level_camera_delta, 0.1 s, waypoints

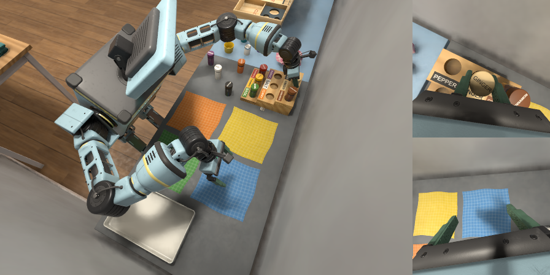R 41 703 224, 48 87 -13, -25 0 -97, 110. L 421 798 702, 43 90 -8, -20 0 -98, 41. Base. Camera 927, -4 89 45, 100 4 0

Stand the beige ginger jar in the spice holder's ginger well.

R499500500500500501500 L500504500500501500490 B501499500
